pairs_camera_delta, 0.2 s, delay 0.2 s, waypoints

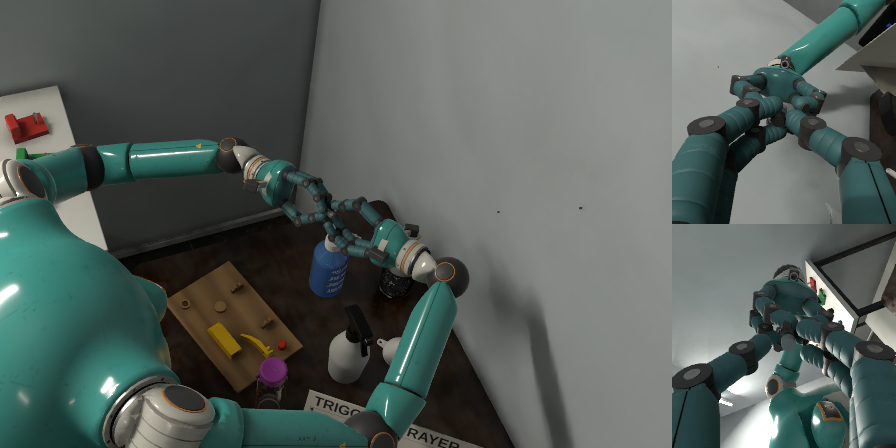R 2 -15 1530, -79 -45 42, -15 80 59, 22, tips 0 -19 145, 12 18 147, -12 21 146. L -25 -24 1547, 74 47 -48, -28 86 42, 0, tips 0 9 145, 12 -9 147, -12 -4 146. Base. Camera 2300, 11 -56 -82

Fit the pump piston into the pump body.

R: position x=+0 y=-1 z=+0 rotation rx=+0.1 ry=+0.0 rz=+0.0 grip=-9 thumb thumb_x=+0 thumb_y=+4 thumb_z=+0 index index_x=+0 index_y=-6 index_z=-1 middle middle_x=+0 middle_y=-4 middle_z=+0 | L: position x=+0 y=+0 z=+0 thumb thumb_x=+0 thumb_y=-4 thumb_z=-1 index index_x=+0 index_y=+4 index_z=-1 middle middle_x=+0 middle_y=+3 middle_z=-1 | base forward=+0 left=+0 turn_left=+0.0
